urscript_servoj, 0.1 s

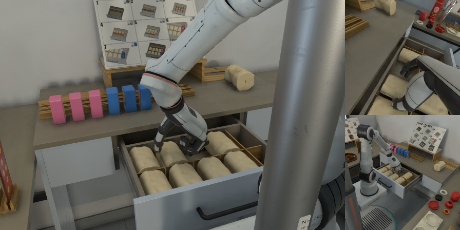R joints -22 0 133 -51 57 128, 493 74 86, 28 25 -93, 0 -97 -26, 88, tips 21 12 177, 34 121 178, 9 121 178, -14 57 94, -30 56 85. Torso joints 390. Base. Camera -231 335 583, 85 -30 -44, -34 -94 -1
servoj([-0.3879, 0.0066, 2.3141, -0.8856, 0.9977, 2.2412])
rq_move(91)
set_thumb([0.021, 0.012, 0.177])
set_index([0.034, 0.121, 0.178])
set_middle([0.009, 0.121, 0.178])
set_ring([-0.014, 0.057, 0.094])
set_little([-0.030, 0.056, 0.085])
set_torso([0.390])
set_base([0.000, 0.000, 0.0000])

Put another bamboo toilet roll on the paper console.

servoj([-0.3841, 0.0184, 2.3025, -0.8783, 1.0061, 2.2237])
